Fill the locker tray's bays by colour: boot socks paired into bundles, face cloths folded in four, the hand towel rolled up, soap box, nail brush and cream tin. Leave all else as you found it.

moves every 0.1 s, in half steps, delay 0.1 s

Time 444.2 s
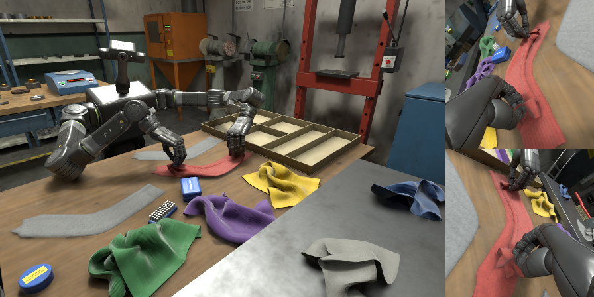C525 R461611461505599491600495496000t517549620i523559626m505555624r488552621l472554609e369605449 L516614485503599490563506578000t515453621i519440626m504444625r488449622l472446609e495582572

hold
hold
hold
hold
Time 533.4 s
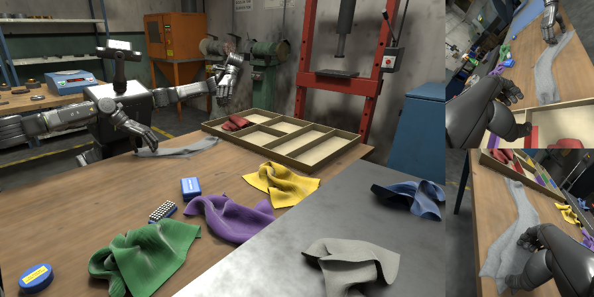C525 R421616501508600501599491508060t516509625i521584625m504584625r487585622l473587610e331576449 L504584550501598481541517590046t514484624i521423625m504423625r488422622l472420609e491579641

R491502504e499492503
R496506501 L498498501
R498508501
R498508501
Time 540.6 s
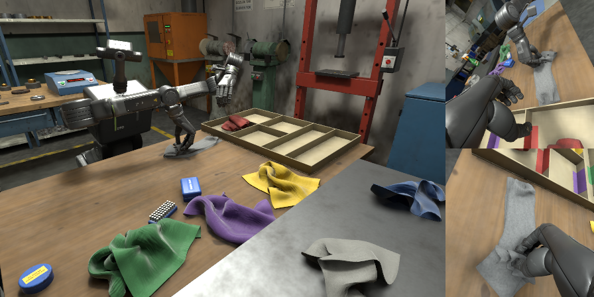C525 R459614501468594489588534533000t515539625i522554627m505555627r487547622l473549610e383566465 L504584551501598481541517590046t514484624i521423625m504423625r488422622l472420609e490579641

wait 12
R499498503
R502498503t503529487i498482492m500490495r500501500l499501500
R504498502t501512495i499494497m500498498r500507500l500505500
R503498501t499503498i498498498r500506499
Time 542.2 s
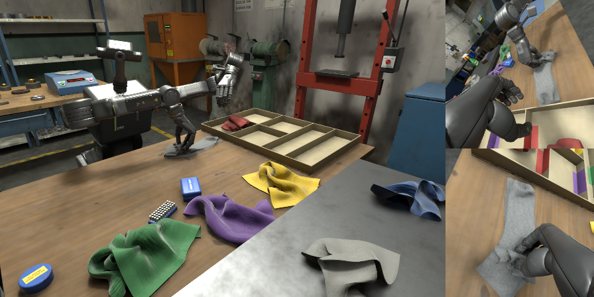C525 R460614502468594489588534533000t516539625i524554627m504555627r487547622l472550609e383566465 L504584551501598481541517590046t514484624i521423625m504423625r488422622l472420609e490579641

R501496502t499495500i498505499m500505499r501508500l500510500
R498492501502500499500t499498500i498501499m500501499r500505500l500505500
R493482500503502491500t499493500i499507499m500507499r500508500l500507500
R486474497505506482500t500497500i499502500m500502500r500504500l500503500
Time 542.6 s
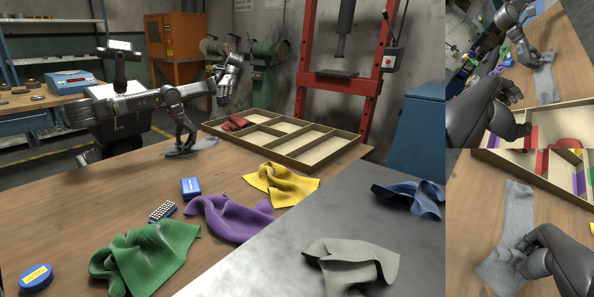C525 R461613502468594489588534533006t515536625i522557626m504558625r488555622l473558609e384566466 L504584551501598481541517590046t514484624i521423625m504423625r488422622l472420609e490579641

R482470498506506480500t500493500i500507500m500507500r500508500l500507500
R481468496507506478500t500498500i500502500m500502500r500503500l500504500
R480470494507506478500t500494500i500507500m500507500r500508500l500508500
R478472495507508478500t500499500i500501500m500501500r500502500l500502500
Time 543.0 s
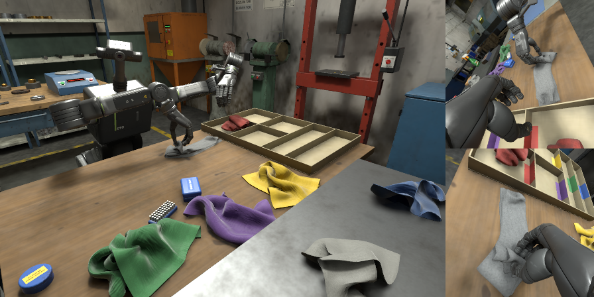C525 R458607502483598495594518530017t515530625i521563625m504563625r488563622l473565609e376566461 L504584551501598481541517590046t514484624i521423625m504423625r488422622l472420609e490579641

R476482496506510480500t500494500i500506500m500506500r500507500l500507500
R475492495504512481500t500490500i500510500m500510500r500510500l500510500
R474500493503514479500t500488500i500512500m500512500r500510500l500512500
R473502491503514479500t500499500i501500500m499500500r500499500l500500499e446508480
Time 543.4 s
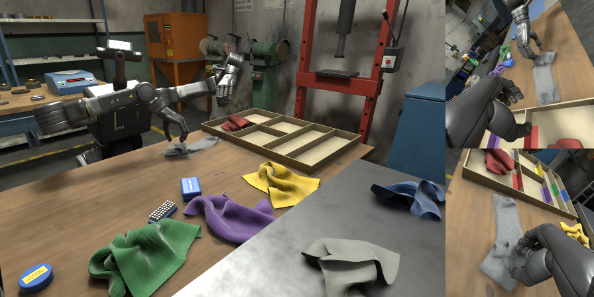C525 R454604501498600499597503523034t515522625i521572625m504572625r488573622l472575610e365567456 L504584551501598481541517590046t514484624i521423625m504423625r488422622l472420609e490579641

R471504492505514478500t500498500i500501500m500501500r500501500l500501500e446508483
R474504493505514478500t500499500i500501500m500501500r500502500l500501500
R475508495503514479500t500494500i500506500m500506500r500507500l500506500
R479512497504512481500
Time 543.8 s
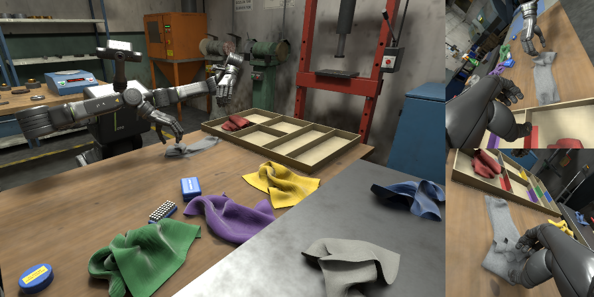C525 R450605499514599502598486513041t515519625i521575626m504575625r488575622l472578610e354569452 L504584551501598481541517590046t514484624i521423625m504423625r488422622l472420609e490579641

R484516498503508486500m500503500l500503500
R489520498501502490500i500501500
R493522500500500493500
R495526503500500493500
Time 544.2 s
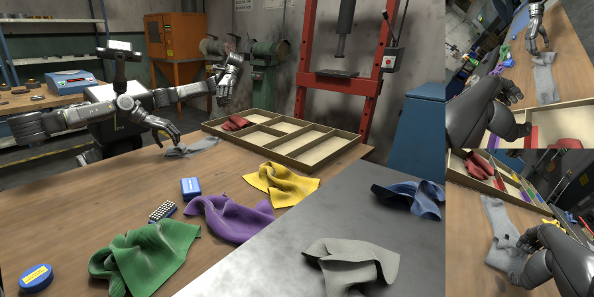C525 R447609499523597502597477508048t515515625i521578626m504579625r488579622l472581609e348573450 L504584551501598481541517590046t514484624i521423625m504423625r488422622l472420609e490579641

R498524501
R497522499
R497518499
R497516499
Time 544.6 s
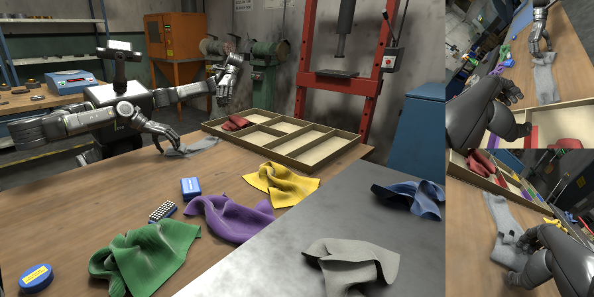C525 R447615499526597502596474508049t515515625i521578626m504579625r488579622l472581609e347577449 L504584551501598481541517590046t514484624i521423625m504423625r488422622l472420609e490579641

R497510499
hold
hold
hold
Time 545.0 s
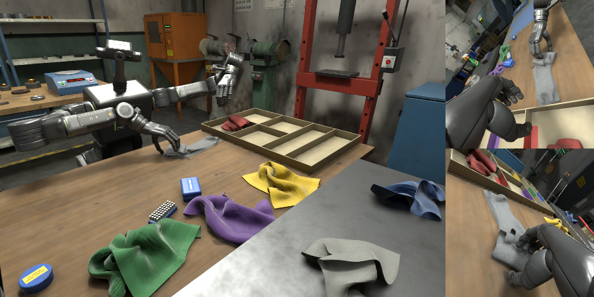C525 R447615499526597502596474508048t515516624i521578626m504579625r488579622l472581609e347578449 L504584551501598481541517590046t514484624i521423625m504423625r488422622l472420609e490579641

R502508499501500497500t500502500i500497500m500497500r500497500l500498500
Rt501504500m500499500r500494500l500494500
R504508499501500494500t501515498i500493499m500497499
Rt502521496i500491498m500496499r500496500l500495500
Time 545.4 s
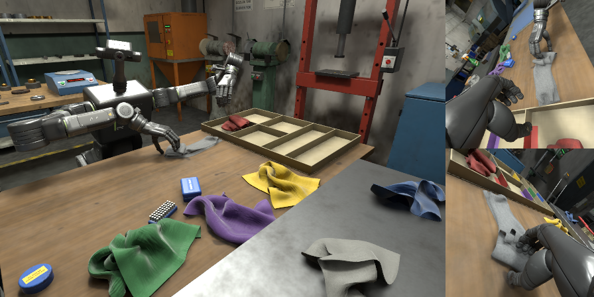C525 R447615499526596502596474508046t515515624i521577626m504577625r488576622l472579610e347579449 L504584551501598481541517590046t514484624i521423625m504423625r488422622l472420609e490579641

R504508499501500494500t502527493i499487497m500492498r500497500l500497500
R503502501t502524492i499485497m500490499r500496500l500496500
R501498502499500496500t501518494i499487498m500491499r500495500l500495500
R501498502499500496500i500489497m500492499r500494500l500494500
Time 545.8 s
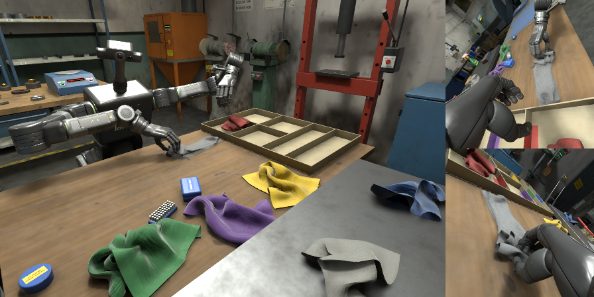C525 R449617499529596503595471508011t517542619i521565623m504570624r488571622l472573609e347581449 L505584550501598481541517590046t514484624i521423625m504423625r488422622l472420609e490579641

R500502500501500494500t501510497i500488497m500493499r500494500l500494500
R502502499501500494500t501511496i500487497m501494499r500494500l500494500
R502502499499500496500t501512495i500487496m501494499
R500502500499500496500t501513495i500486496m500494499r500496500l501496500
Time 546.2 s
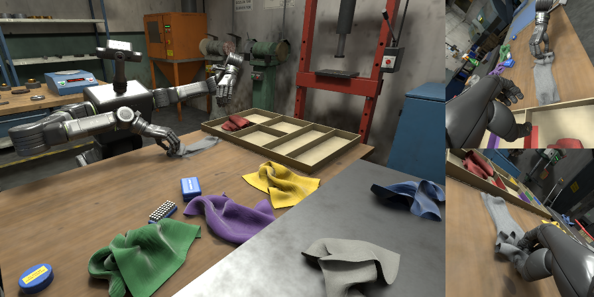C525 R450617499533594503594467508003t517545619i521563624m504564623r488563622l472565610e346582448 L504584551501598481541517590046t514484624i521423625m504423625r488422622l472420609e490579641

R500502500499500496500t501514494i499485495m500494499r500497500
R503504501501500494500m500494498r500497500l500497500
Rt501515493i499484495m500493498r500497500
R502504499501500497500l500498500
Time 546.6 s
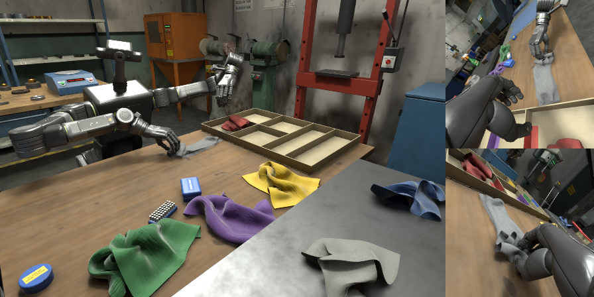C525 R450617499536593503593463508002t517545620i520563625m504562624r488560622l472562610e346584448 L504584551501598481541517590046t514484624i521423625m504423625r488422622l472420609e490579641

R499504498501500497500
R499504498t502517492i499483494m501493498r500498499l500498500
hold
hold
Rr500498500
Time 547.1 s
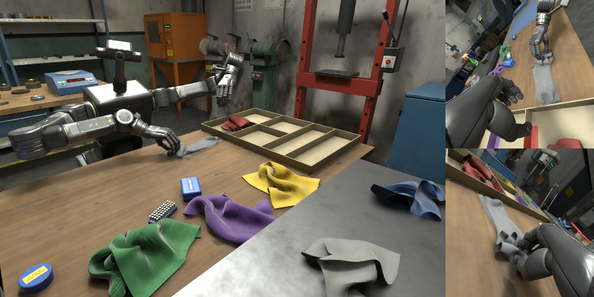C525 R451617499538592504592462508002t517545620i521562625m504561624r487559622l472559610e345585448 L504584551501598481541517590046t514484624i521423625m504423625r488422622l472420609e490579641

Rm500493498
hold
Ri500482494
R500502500m500493497l500499500
R504492502499496506500t502518492
R507480503498490508500m500492497r500499500e516466506
R510472505499488510500i499482493e516458506
